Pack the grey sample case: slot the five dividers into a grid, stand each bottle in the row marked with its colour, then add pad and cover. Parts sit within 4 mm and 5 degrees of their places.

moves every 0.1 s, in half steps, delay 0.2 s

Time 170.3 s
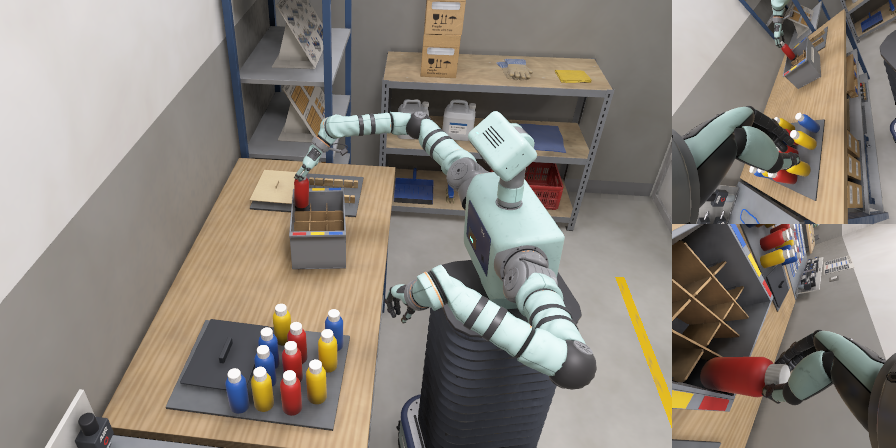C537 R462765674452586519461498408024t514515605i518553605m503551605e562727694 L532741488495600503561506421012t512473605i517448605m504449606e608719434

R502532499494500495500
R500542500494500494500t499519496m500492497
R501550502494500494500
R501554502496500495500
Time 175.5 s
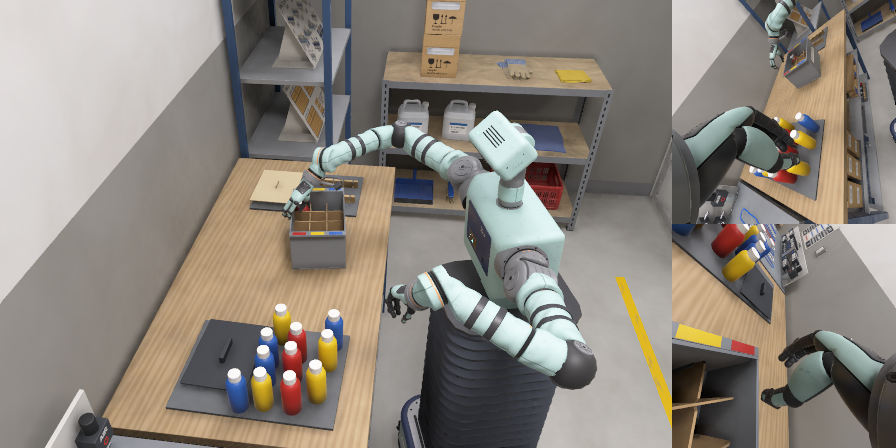C537 R459772627473596510435489425044t512511604i518567605m504568605e542729682 L532741487495600503561506421012t512473605i517448605m504449606e609719434

R497496394489518493500
R497496394489518493500
R497496394489520493500
R497496394489520493500e453500422
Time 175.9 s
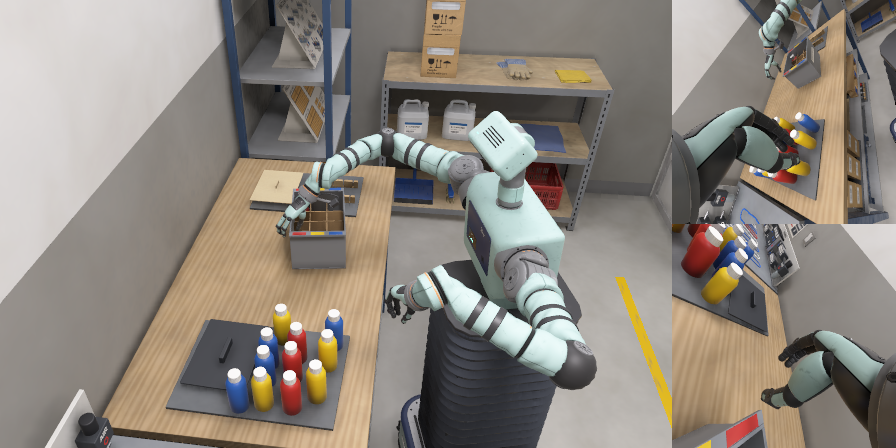C537 R457772600481598505423488438044t512511604i518567605m504568605e531731669 L532741487495600503561506421012t512473605i517448605m504449606e609719434

R497496394489518493500
R495496397489518493500
R495496397489520493500
R497498396489520493500
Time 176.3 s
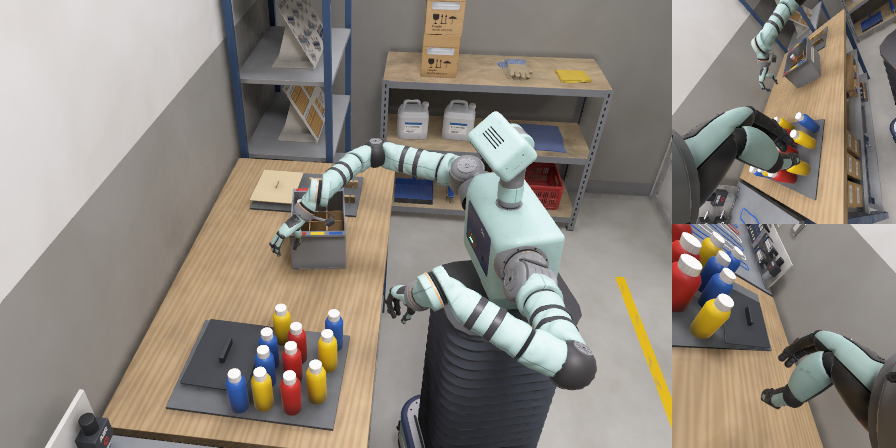C537 R456772579487599500415489449044t512511604i518567605m504568605e522731651 L532741487495600503561506421012t512473605i517448605m504449606e609719434

R497496396489518493500
R497502401489518493500
R497520409489518493500
R498538427490514495500
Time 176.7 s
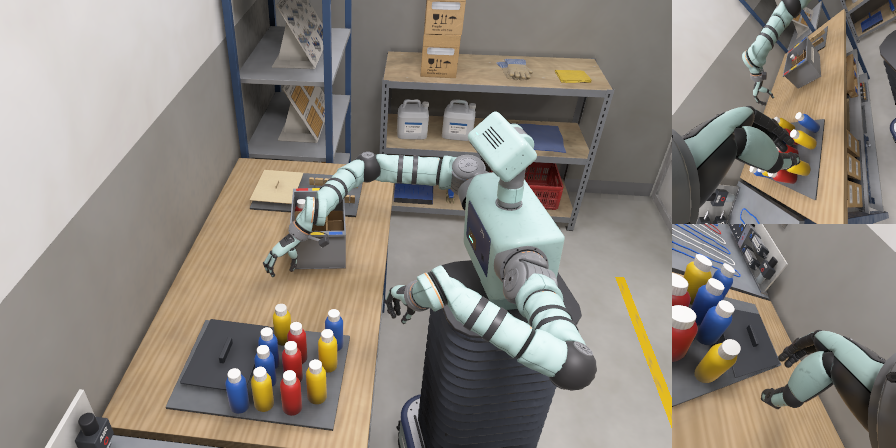C537 R455772556493600494408492462044t512511604i518567605m504568605e517732629 L532741487495600503561506421012t512473605i517448605m504449606e609719434

R500542460493508498500
R501538489
R501520502
R501504504
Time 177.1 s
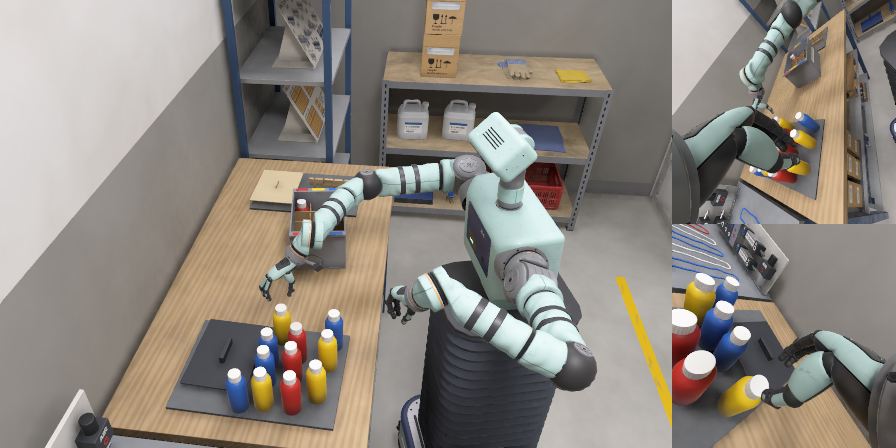C537 R454781542496599490404494471044t512511604i518567605m504568605e517737618 L532741487495600504561506421012t512473605i517448605m504449606e609719434

hold
hold
hold
hold
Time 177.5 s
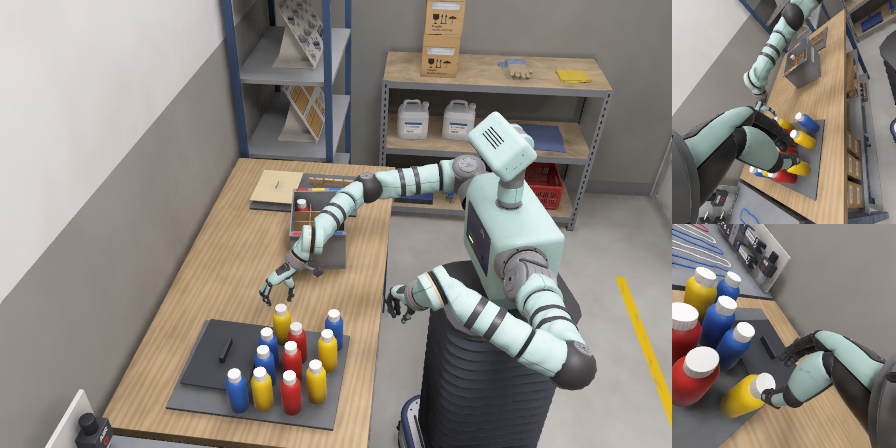C537 R454782542496599490405493471044t512511604i518567605m504568605e517738618 L532741487495600504561506421012t512473605i517448605m504449606e609719434

R502496506
R502496508
R502496506
hold
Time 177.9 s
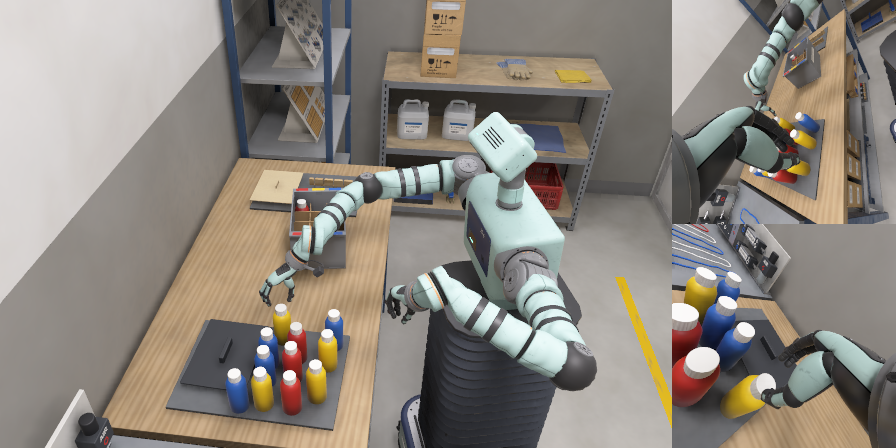C537 R454782542496599489405493471044t512511604i518567605m504568605e517738618 L532741487495600504561506421012t512473605i517448605m504449606e609719434

hold
R503510501
R503522503e500508494
R501528504
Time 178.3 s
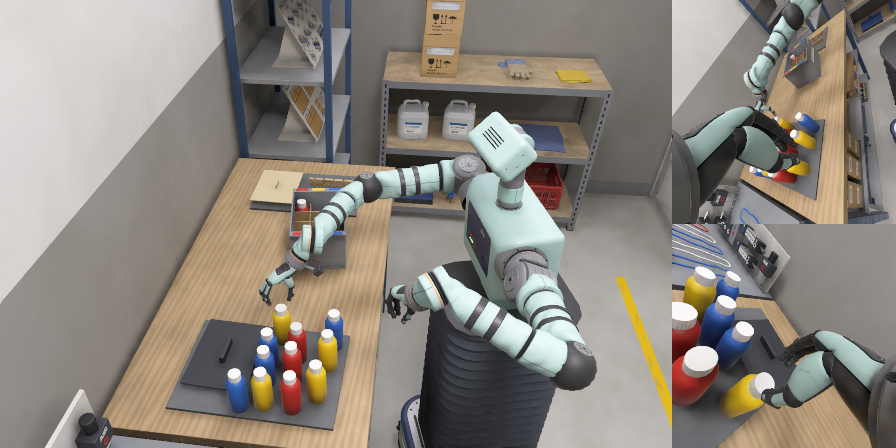C537 R454784542496599489405493471044t512511604i518567605m504568605e518738618 L532741487495600504561506421012t512473605i517448605m504449606e609719434

R501530504
R503530503
R503524503
R503512503
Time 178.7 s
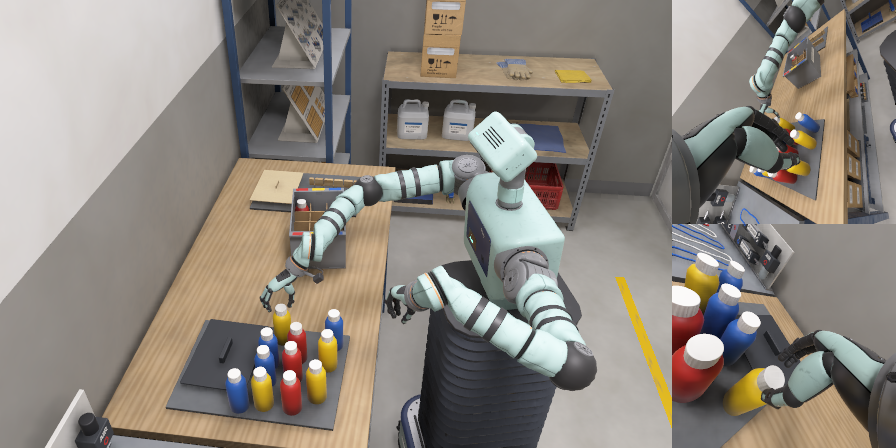C537 R454790543496599489405493471044t512511604i518567605m504568605e518741617 L532741487495600504561506421012t512473605i517448605m504449606e609719434

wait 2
Rt500503500i500497500m500497500
Rt500505500i500495500m500495500
Rm500495500
Rt500504500i500495500m500495500
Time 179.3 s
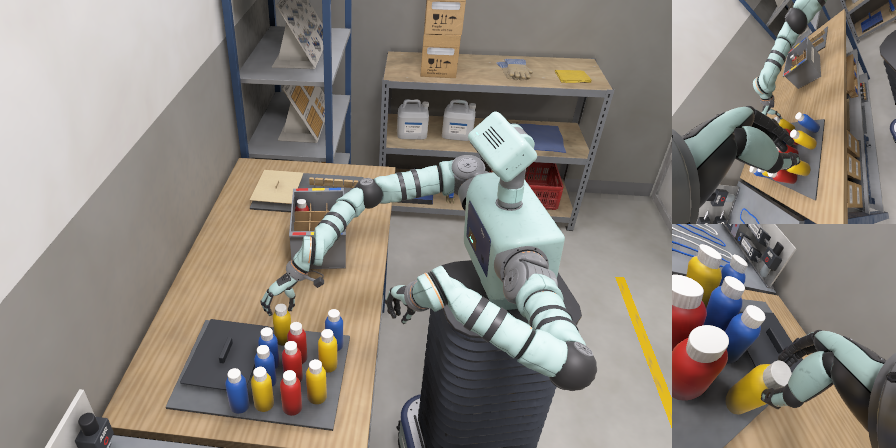C537 R454792543496599489405493471041t512512604i518566605m504566605e518742617 L532741487495600504561506421012t512473605i517448605m504449606e609719434

Rt500504500i500495500m500495500
Rt500499500i500495500m500495500
Ri500495500m500495500
Ri500495500m500495500
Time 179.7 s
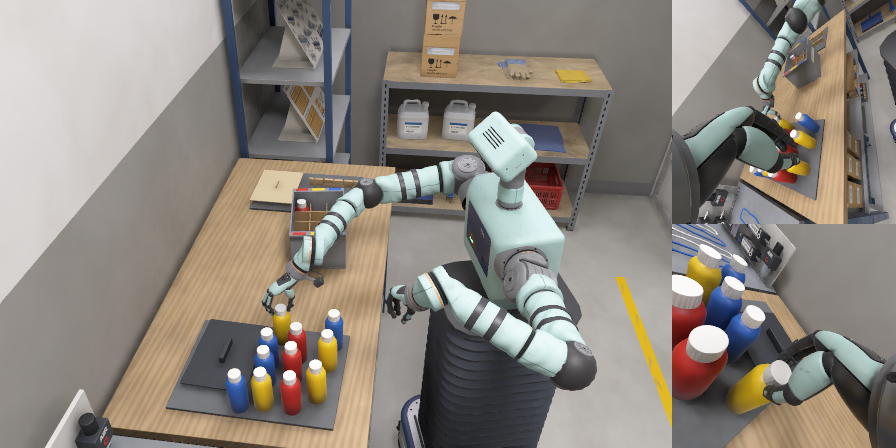C537 R454792543496599489405493471030t513516604i518559605m504559605e518742617 L532741487495600504561506421012t512473605i517448605m504449606e609719434

Ri500495500m500495500
Ri500501500m500495500
Rm500494500
Rt501505500i500497499m500499499
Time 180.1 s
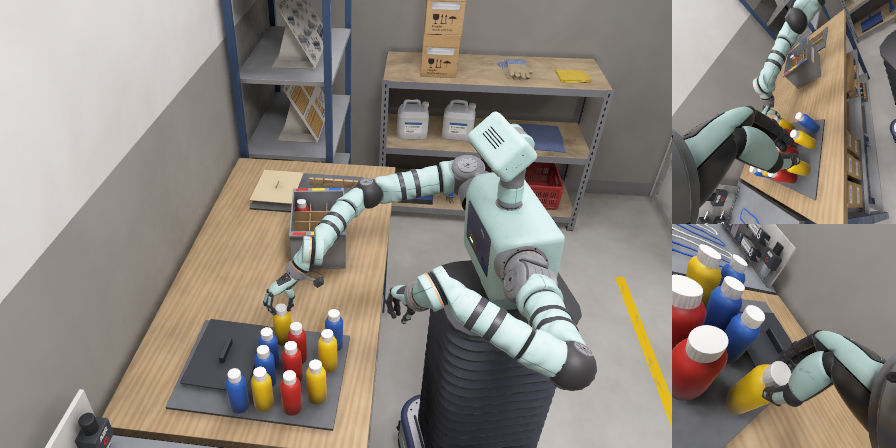C537 R454792543496599489405493471028t512513604i518555605m504553606e518742617 L532741487495600504561506421012t512473605i517448605m504449606e609719434

Rt501511499i500492499m500498499
R503498501t500510499i500493499
Rt500510498m500497498
Rt500511498i499493498m500496498
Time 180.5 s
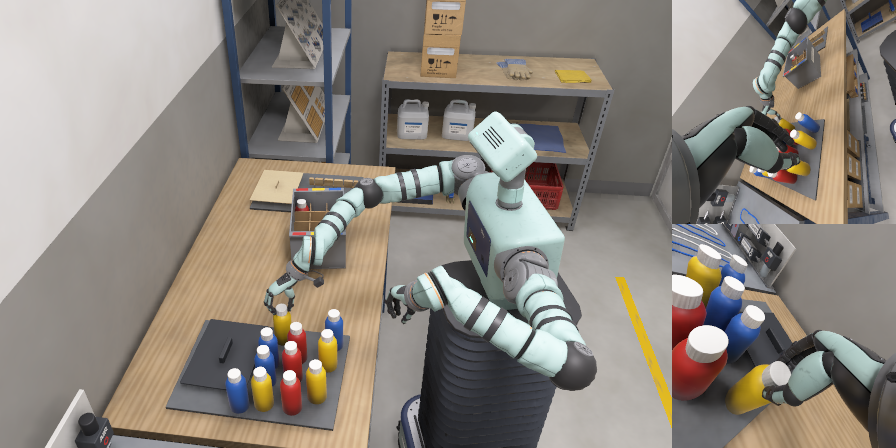C537 R454792543496599489405493471026t513515604i518554606m503553606e518742617 L532741487495600504561506421012t512473605i517448605m504449606e609719434

Rt501511498i499492497
hold
hold
R503478503
R503456503
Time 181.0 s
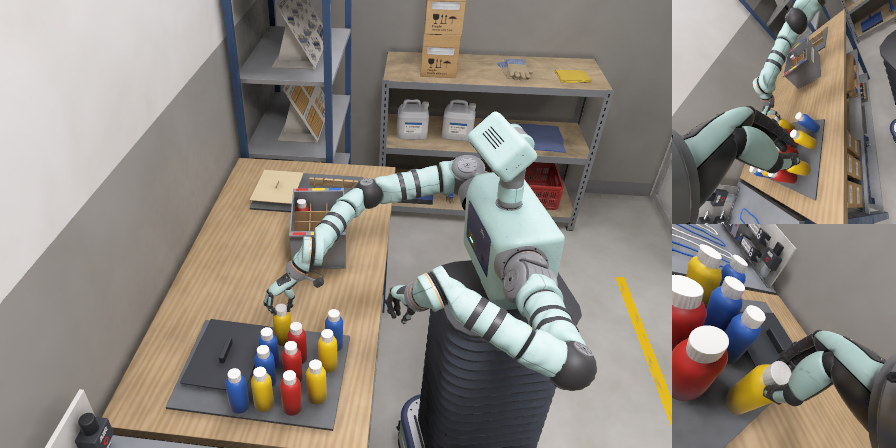C537 R454792543496599490405493471025t512515604i518554605m503553605e518742617 L532741487495600504561506421012t512473605i517448605m504449606e609719434

R503430503t501512498
R503410501t501514497i500491497m500495498
R503396503t501516497i500490497
R504388507500502500500e499438498
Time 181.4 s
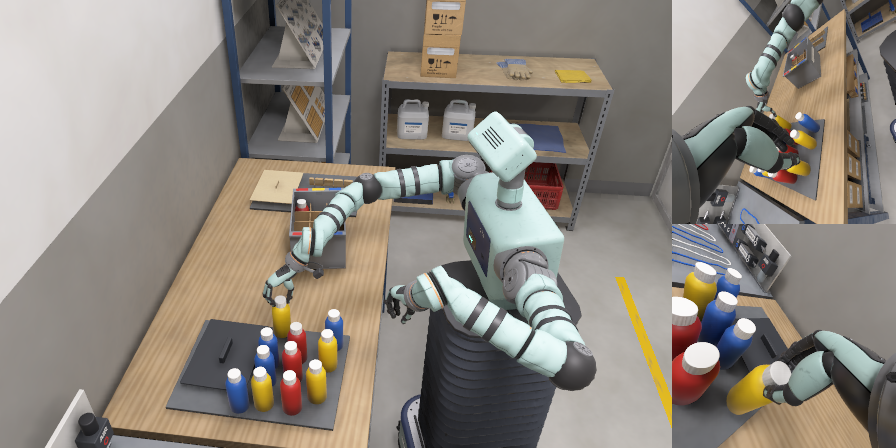C537 R454779543496599489405493471025t512515604i518554605m503553605e517736618 L532741487495600504561506421012t512473605i517448605m504449606e609719434

R505388524t501516497m501495498
R507396544501504497500
R512422572501506497500
R514450598501506497500
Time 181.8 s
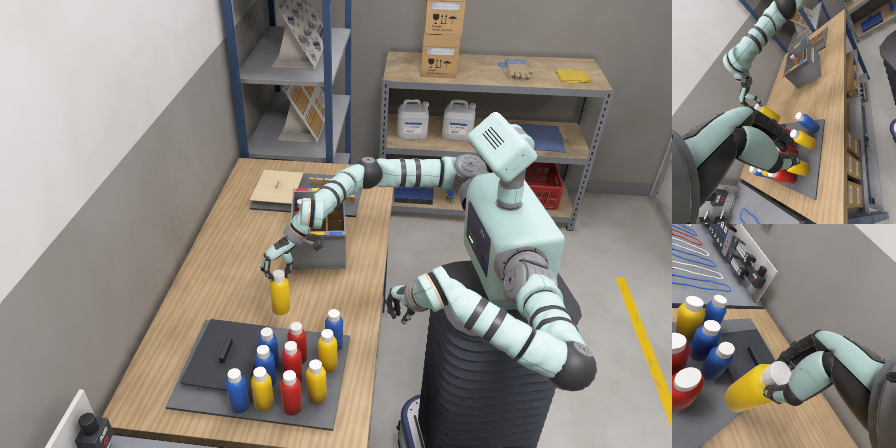C537 R454756547496599490404494473025t512516604i518554605m503553605e517723622 L532741487495600504561506421012t512473605i517448605m504449606e609719434

R515474610501508496500
R516490614503508495500
R516498614505508494500
R516498612503508495500
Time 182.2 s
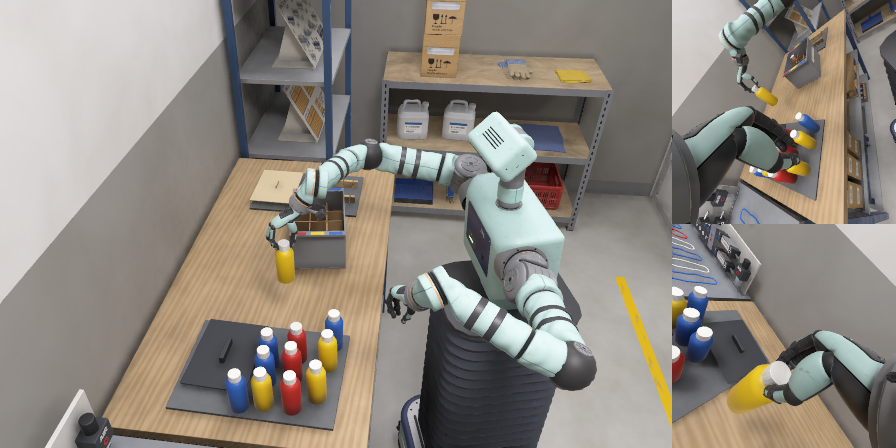C537 R457750569497600491403495478025t512516604i518554605m504553605e520720642 L532741487495600504561506421012t512473605i517448605m504449606e609719434

R516498614503508495500
R517498616505510494500
R516498614503510495500
R516498614503508495500
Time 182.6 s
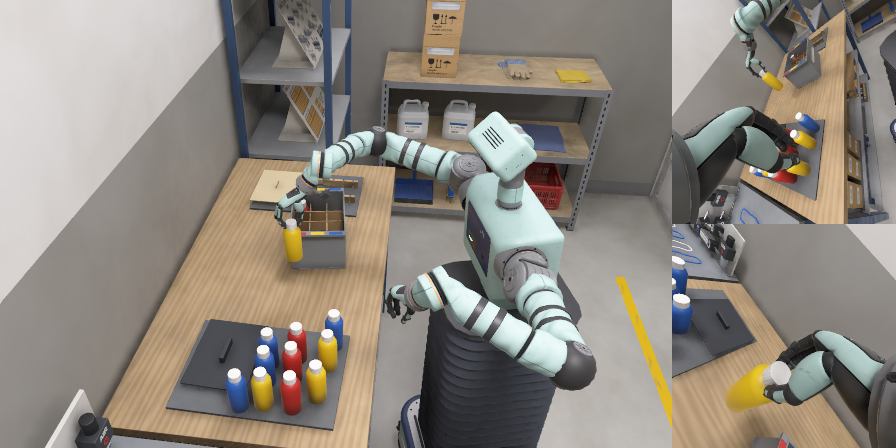C537 R461750594500600493401498484025t512516604i518554605m504553605e527719661 L532741487495600504561506421012t512473605i517448605m504449606e609719434

R516498614503508495500e549492564
R516498614503510495500e552488559
R516498614503510497500
R516498612503508497500
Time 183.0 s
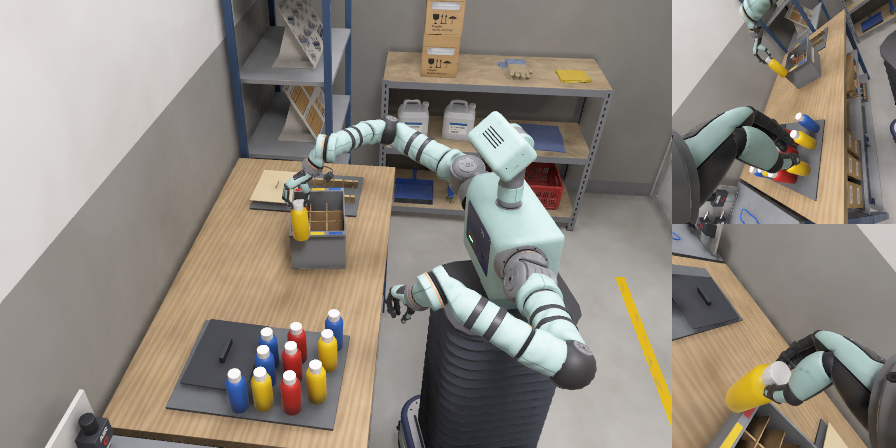C537 R464750618502600494400501491025t512516604i518554605m504553605e538718676 L532741487495600504561506421012t512473605i517448605m504449606e609719434

R516498612503508495500
R516496612503508495500
R518496612503508497500t503516497i499489497
R517494610503510497500
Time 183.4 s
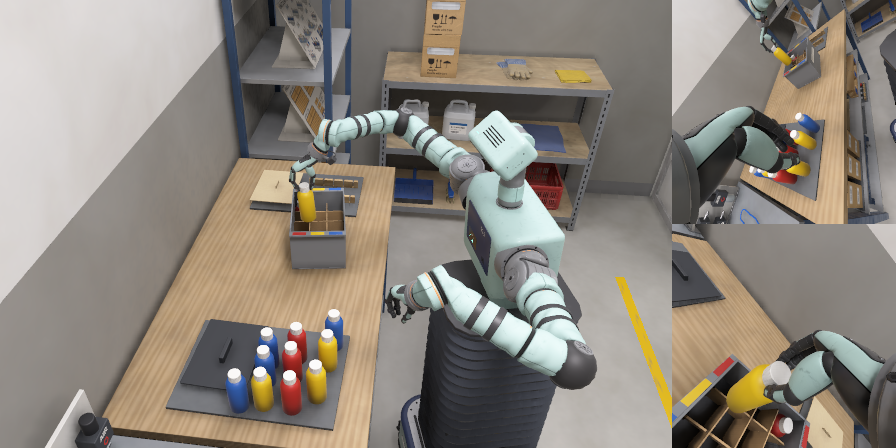C537 R468750646504600496400504498025t512516604i518554605m504553605e551717686 L532741487495600504561506421012t512473605i517448605m504449606e609719434

R517494608503510495500
R515496604503508497500
R513496584503506497500
R509494558503504497500
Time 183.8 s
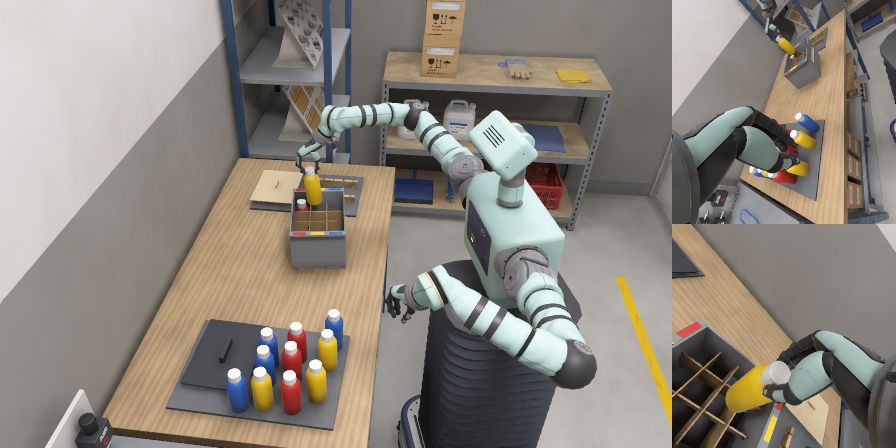C537 R471750667506600497400506504024t513516604i518554605m504553605e561715692 L532741488495600504561506421012t512473605i517448605m504449606e609719434

R506496527
hold
hold
hold
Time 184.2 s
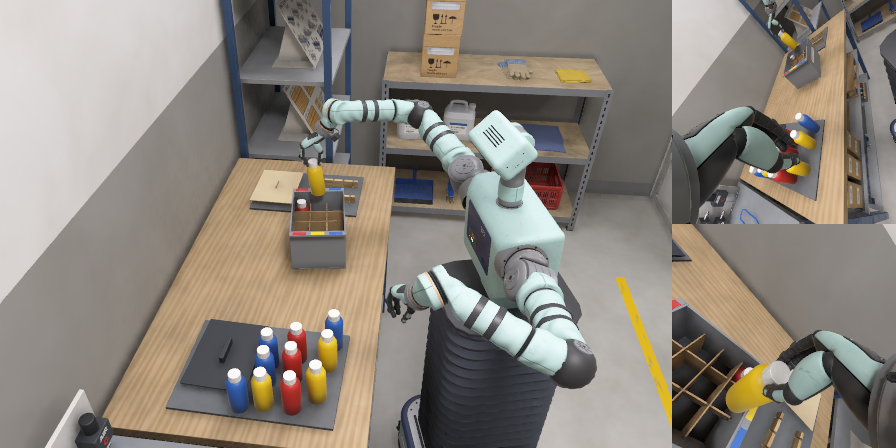C537 R472750675507600498400508505024t513516604i518554605m504553605e563715693 L532741488495600503561506421012t512473605i517448605m504449606e608719434

R502494499
hold
R501500497502502499500
R501510496503500497500
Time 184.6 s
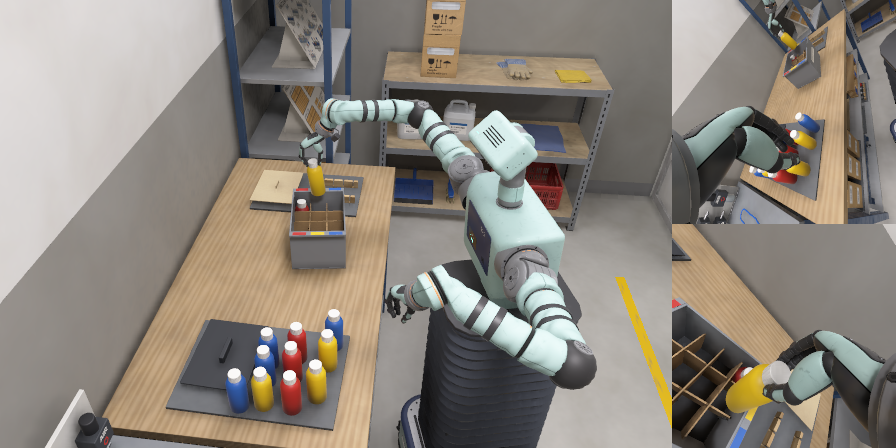C537 R472750675508600498400508506024t513516604i518554605m504553605e563715693 L532741488495600503561506421012t512473605i517448605m504449606e609719434

R501520496503500497500
R501530497t500516496
R505536503
R505534509
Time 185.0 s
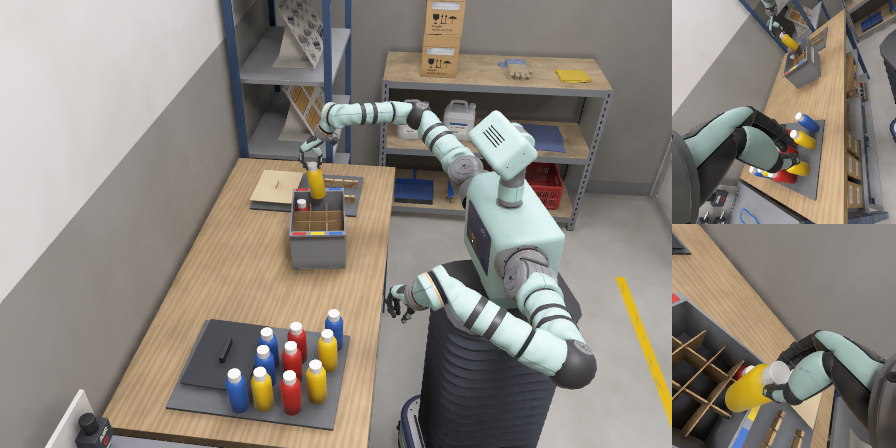C537 R471755674509600500401509506024t513516604i518554605m504553605e562716692 L532741487495600504561506421012t512473605i517448605m504449606e609719434

R504530511
R501524510
R502518506
R501514502
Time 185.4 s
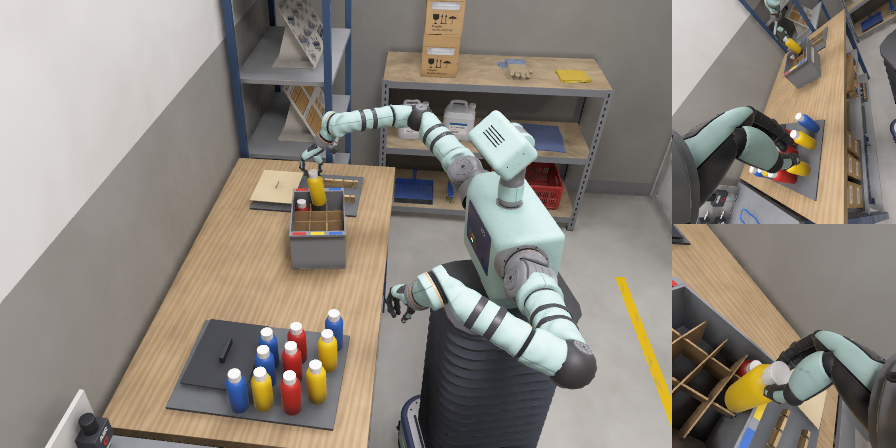C537 R471763676509600500401509506024t512516604i518554605m504553605e562718693 L532741488495600503561506421012t512473605i517448605m504449606e609719434

R498508501
R491500499
R489500497
R496504499
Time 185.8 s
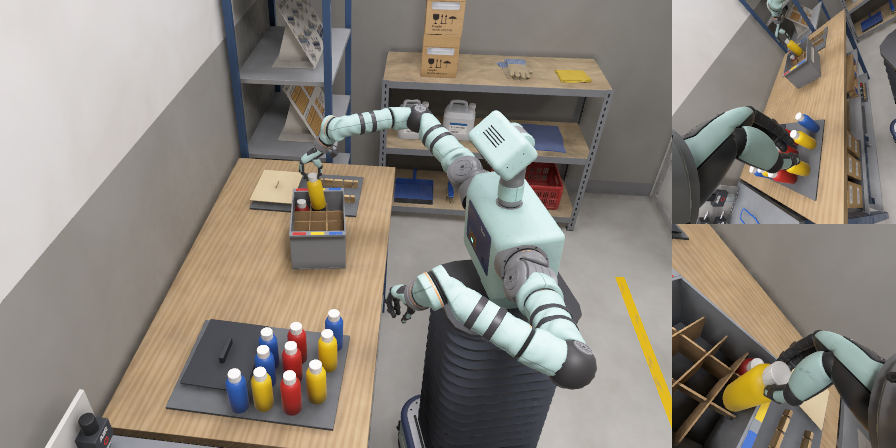C537 R470766677509600500401509506024t512516604i518554605m504553605e561719693 L532741488495600503561506421012t512473605i517448605m504449606e609719434

R507512502499500504500
R520524502497500511500
R528536502494500514500t502516497m500495498
R530544503491500518500
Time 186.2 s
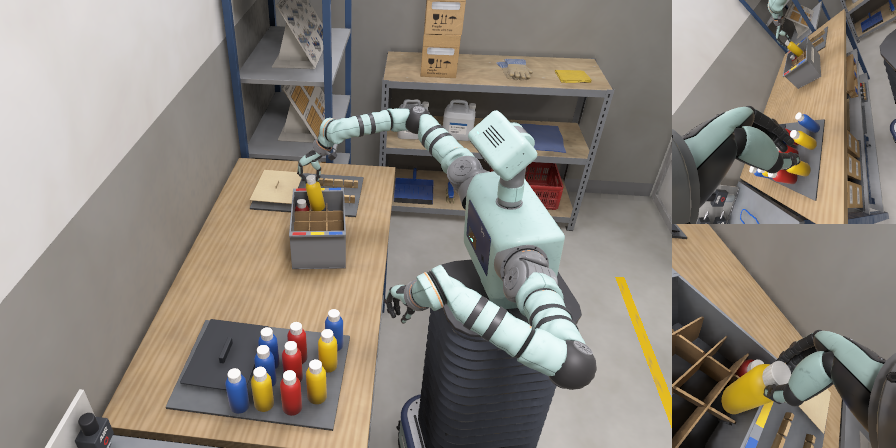C537 R471771677504600498400504506024t512516604i518554605m504553605e563719694 L532741488495600504561506421012t512473605i517448605m504449606e609719434

R524552503492500515500
R515558502497500509500
R508558500
R504552499
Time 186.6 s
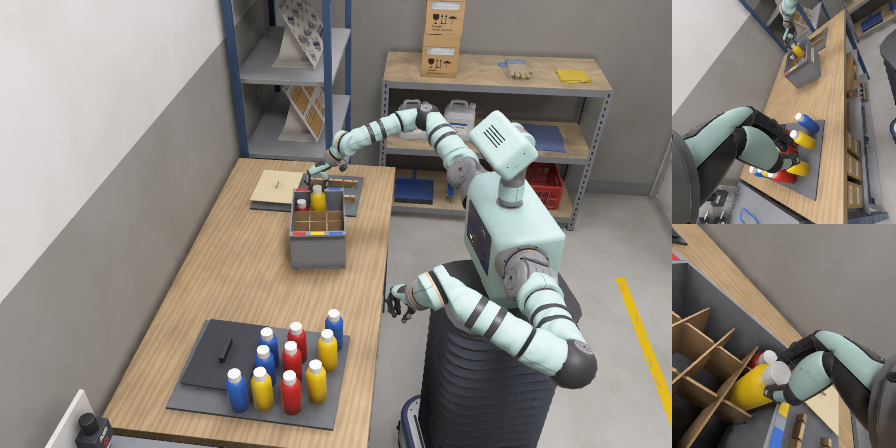C537 R475784677495600494400495506024t512516604i518554605m503553605e569720696 L532741488495600503561506421012t512473605i517448605m504449606e609719434

R502540499
R504528499
R504514501
hold
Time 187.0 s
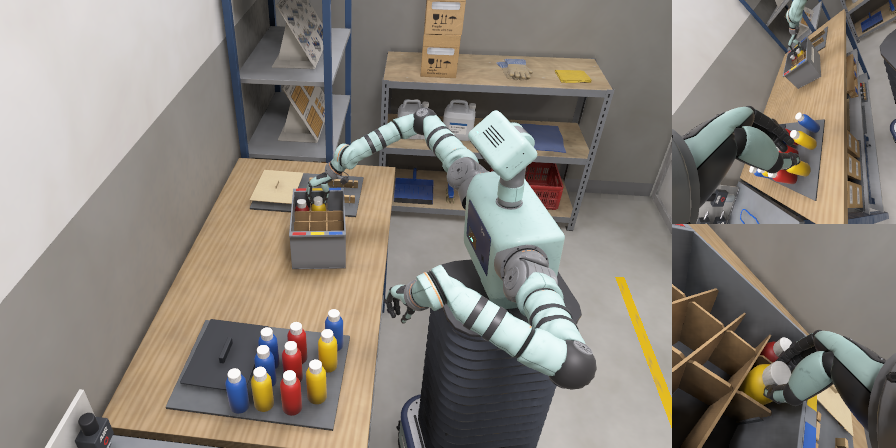C537 R475793677495600494400495506024t512516604i518554605m503553605e568723696 L532741488495600503561506421012t512473605i517448605m504449606e608719434

hold
hold
hold
hold
hold
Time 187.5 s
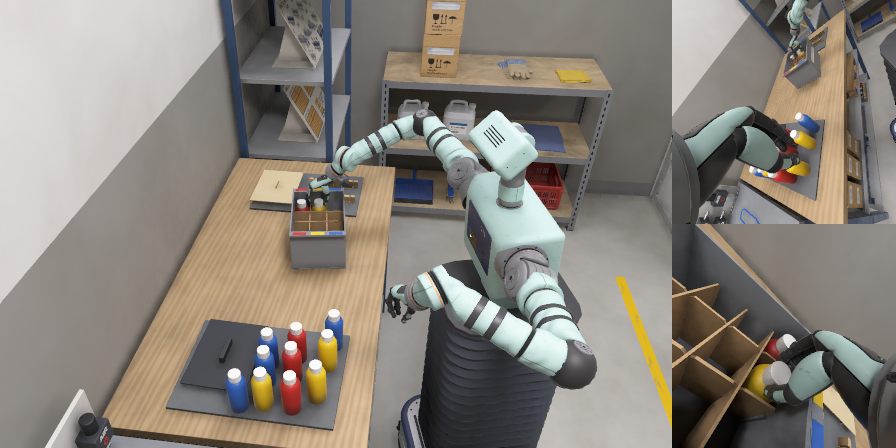C537 R475793677495600494400495506024t512516604i518554605m503553605e567724696 L532741488495600504561506421012t512473605i517448605m504449606e608719434

R503496497t503516497i498488496
R503496495
hold
hold
hold
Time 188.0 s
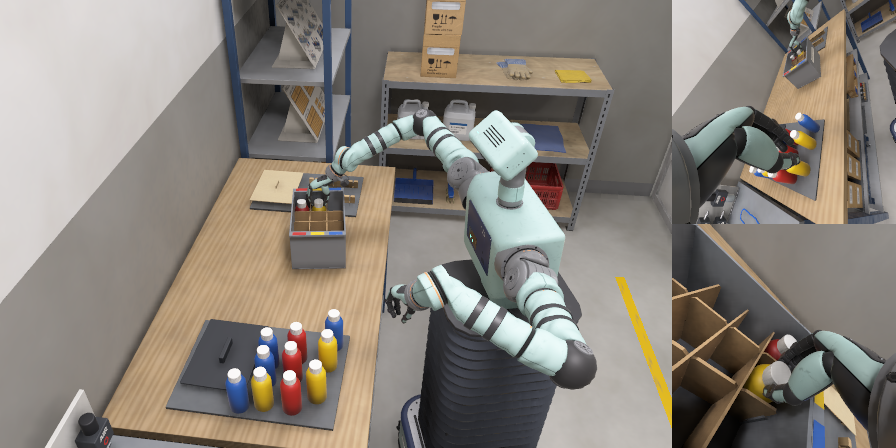C537 R475793677495600494400495506025t513516604i517554605m503552605e567724696 L532741488495600503561506421012t512473605i517448605m504449606e608719434

R502498499t500508498i500494498m500498499
Rt499500500i501500500m500500501
R502498499498500501500t500499500i500501500m500501500
Rt500499500i500502500m500502500
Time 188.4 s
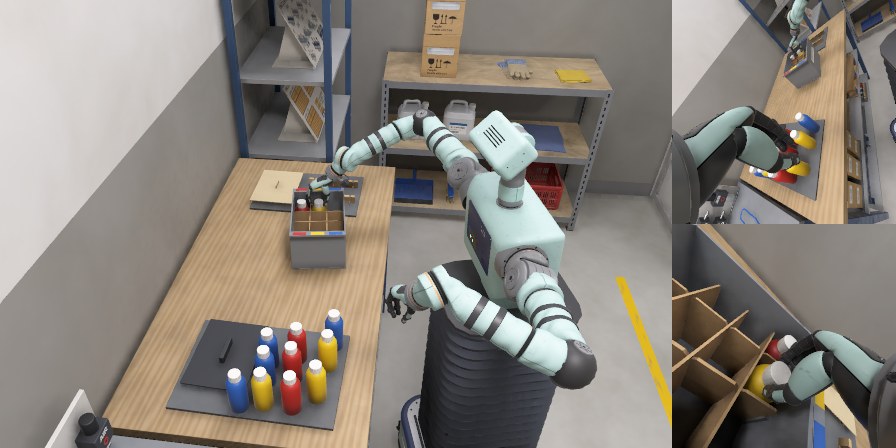C537 R475793677495600494400495506026t513515604i517554605m503553605e567724696 L532741488495600504561506421012t512473605i517448605m504449606e608719434

Rt500499500i499502500m500503500
Rt500498500i499503500m500503500
Rt501497500i500503500m500503500
hold
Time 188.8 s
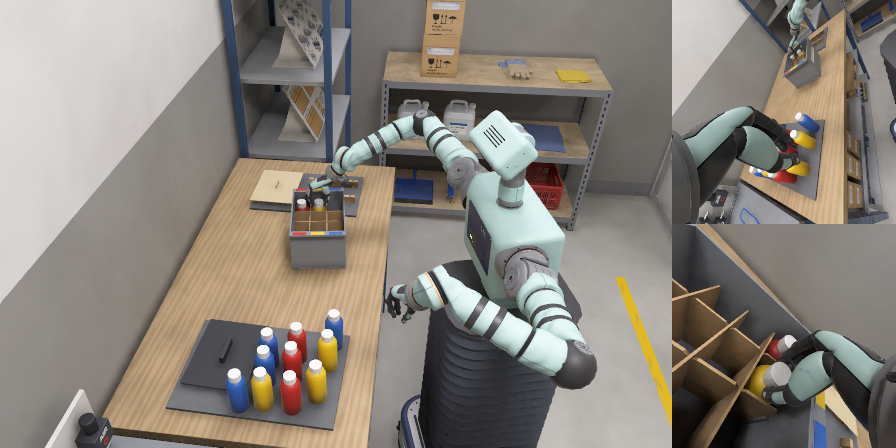C537 R475793677495600494400495506032t513512604i516558605m503556606e567724696 L532741488495600504561506421012t512473605i517448605m504449606e608719434

Rt501500500i500504500m500505500
Rt499503500i501503500m500505500
Rt499505500
hold
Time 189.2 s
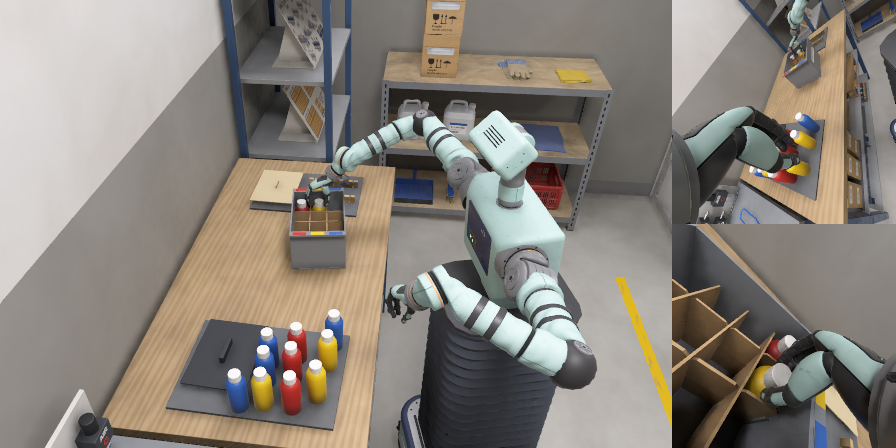C537 R475793677495600494400495506036t514512604i517561605m503560606e567724696 L532741487495600504561506421012t512473605i517448605m504449606e608719434

Rt500503500
Rt500503500
hold
R503486501
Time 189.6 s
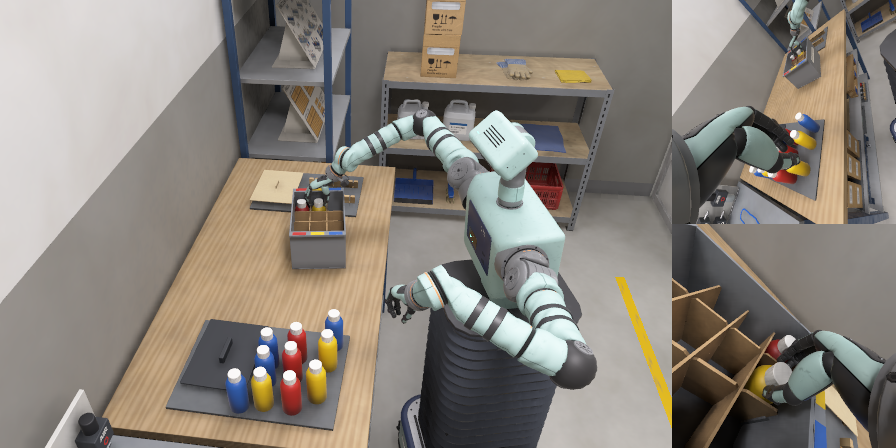C537 R475793677495600494400495506034t513515604i518562605m503562606e567724696 L532741487495600504561506421012t512473605i517448605m504449606e608719434

R503468501t499502500
R502446499
R502426499
R504420484502496499500t500495500i500505500m500505500
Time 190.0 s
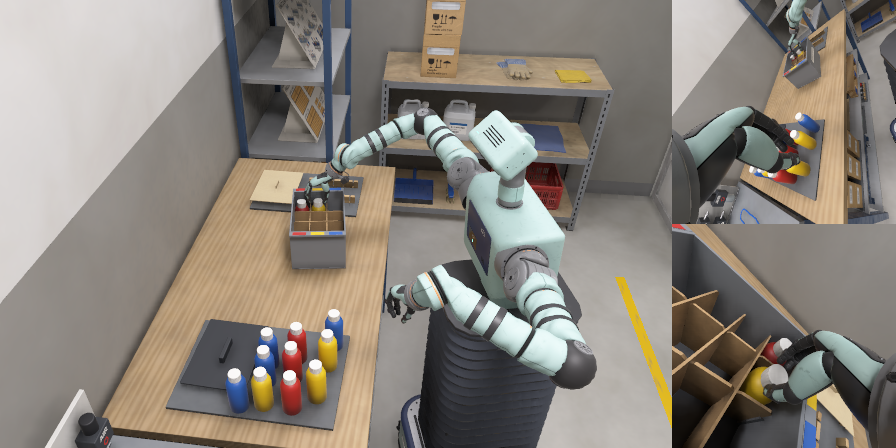C537 R475787677495600494400495506032t513517605i518562605m503562606e569721696 L532741488495600503561506421012t512473605i517448605m504449606e608719434

R507426460502490499500t500494500i500506500
R511446434501484497500t500494500
R513472408503478497500
R513492391503476497500e470508490
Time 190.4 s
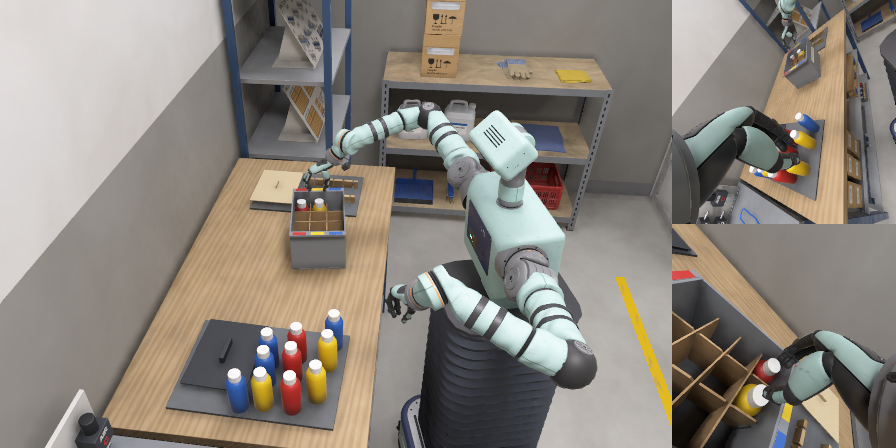C537 R476772669496600495400496499041t512513605i518567605m503567606e570717696 L532741487495600503561506421012t512473605i517448605m504449606e608719434

R513498387503474497500e460508485
R516498388503474497500e455512483
R516496388501474496500e450518480
R516496388501474496500e444522475
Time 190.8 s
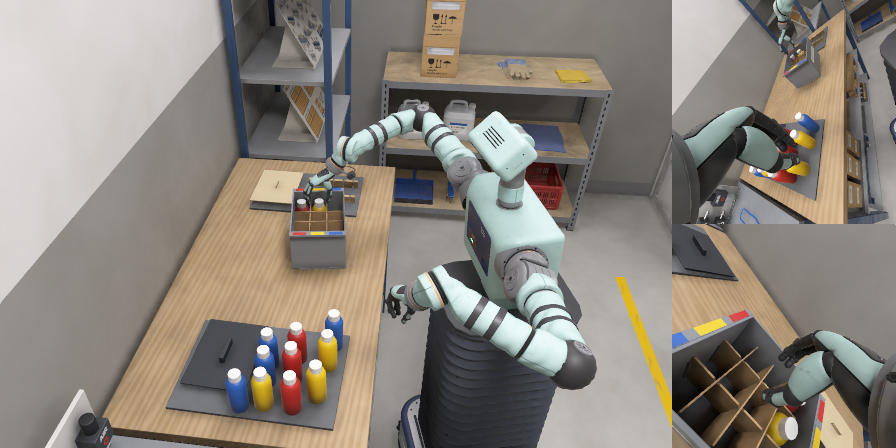C537 R479772642499600498402499478043t512511605i518568605m503567606e562719693 L532741487495600503561506421012t512473605i517448605m504449606e608719434

R516498388503474497500
R516498388503474497500
R514496389503474497500
R514496389501474497500
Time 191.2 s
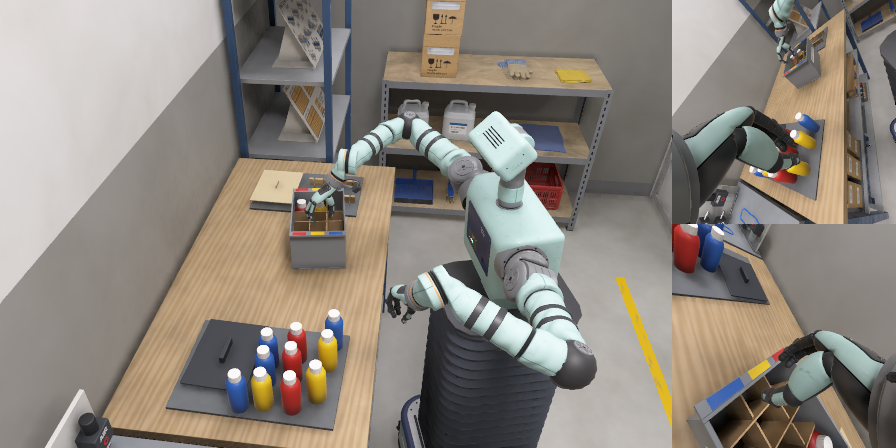C537 R482772617503600500409503459043t512511605i518568605m503567606e549724687 L532741487495600503561506421012t512473605i517448605m504449606e608719434

R516498388501474497500
R516498388503474497500
R516496388503474497500
R516496388501474497500
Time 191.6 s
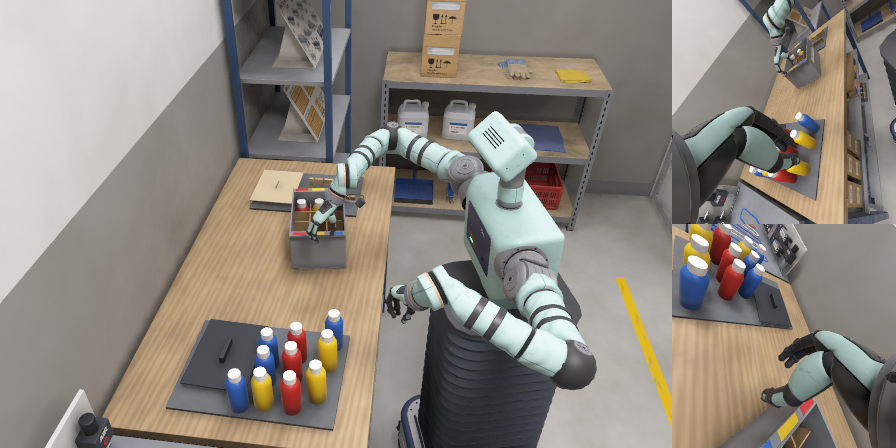C537 R484772596504600504417506444043t512511605i518568605m503567606e535727674 L532741487495600503561506421012t512473605i517448605m504449606e608719434

R516498390501474497500
R516496390501474497500
R516496390501474497500
R516498390503474497500
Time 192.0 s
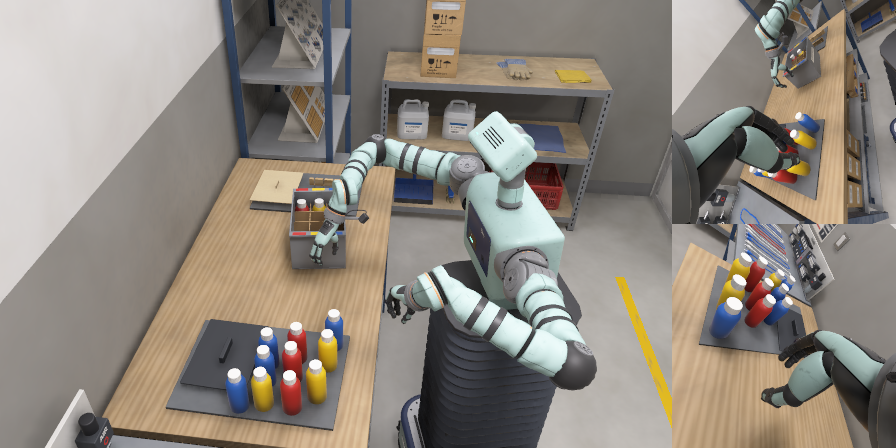C537 R487772571506600507430509429043t512511605i518568605m503567606e523729655 L532741487495600503561506421012t512473605i517448605m504449606e609719434

R515498391504474499500
R514506395502476499500
R514524404499478498500
R512540429499484498500
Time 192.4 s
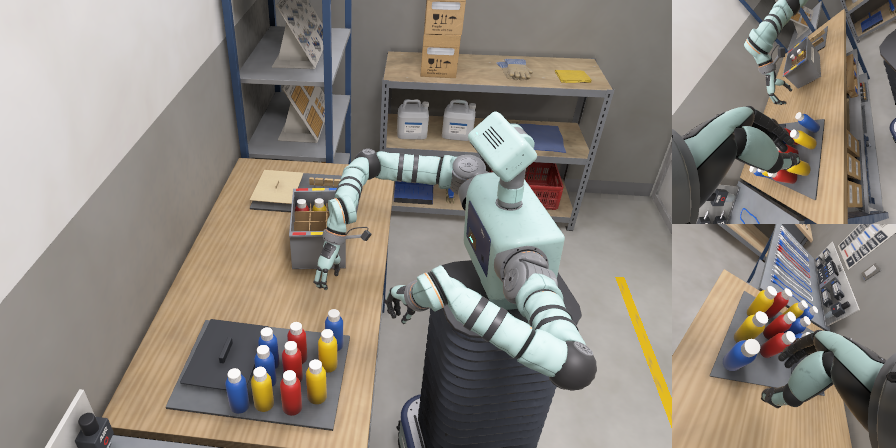C537 R491773544507599512447514416043t512511605i518568605m503567606e517730633 L532741487495600504561506421012t512473605i517448605m504449606e609719434

R506546467498492501500
R502536493
R501514502
hold
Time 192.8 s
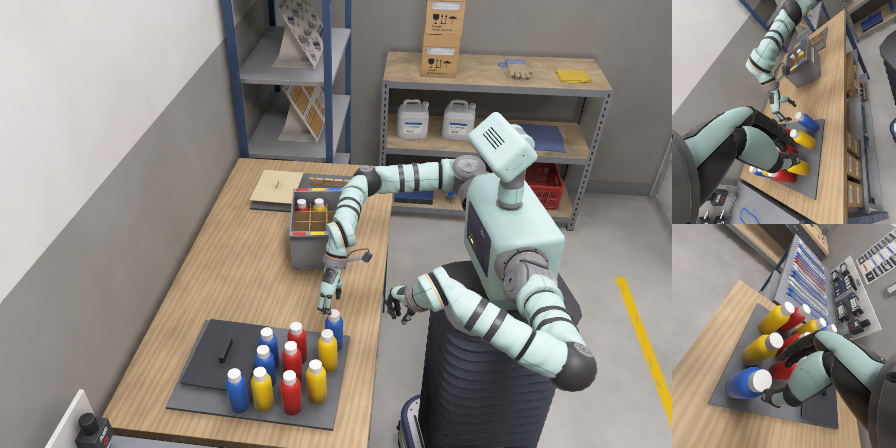C537 R492782536507599512453514413043t512511605i518568605m503567606e517736623 L532741487495600504561506421012t512473605i517448605m504449606e608719434

R501498504500500500500
hold
hold
hold
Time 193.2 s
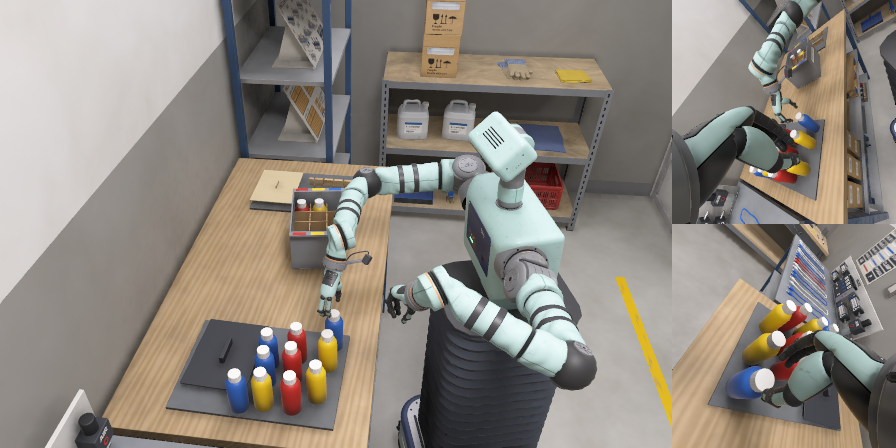C537 R492782536507599512453514413043t512511605i518568605m503567606e517737623 L532741487495600504561506421012t512473605i517448605m504449606e609719434

hold
R502496506
R502496506
hold
hold
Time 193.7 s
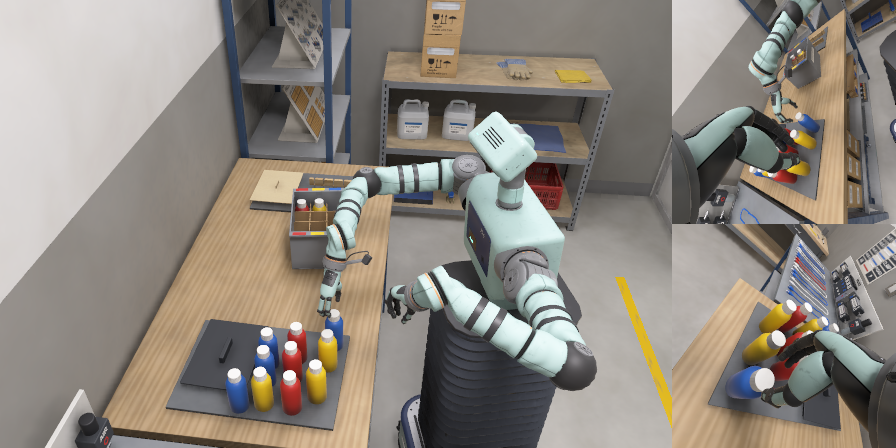C537 R491782537507599512453514413043t512511605i518568605m503567606e517737624 L532741487495600504561506421012t512473605i517448605m504449606e609719434

R503510501
R503522503
R501528504
R501530502
